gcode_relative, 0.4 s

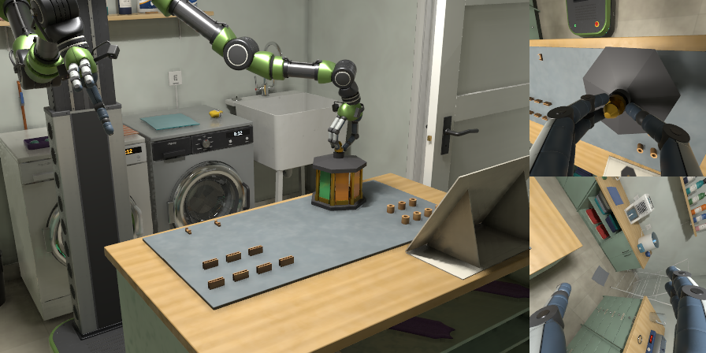R 846 -223 1348, 80 -4 -59, 53 -41 74, 126, tips 0 -75 146, 12 74 147, -12 74 147. L 551 652 1058, -1 -32 -95, 3 95 -32, 23, tips 0 20 145, 12 -20 147, -12 -21 147. Base. Camera 1947 -536 1573, -80 51 -32, 54 84 -2

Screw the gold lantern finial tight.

T2 G91 G1 X-4.4 Y-2.0 Z1.5 A-0.1 B0.0 C40.1 S38.6
T2 M100 (thumb) 0.0 5.8 0.0
T2 M100 (index) 0.0 -4.7 0.0
T2 M100 (middle) 0.0 -3.9 0.1
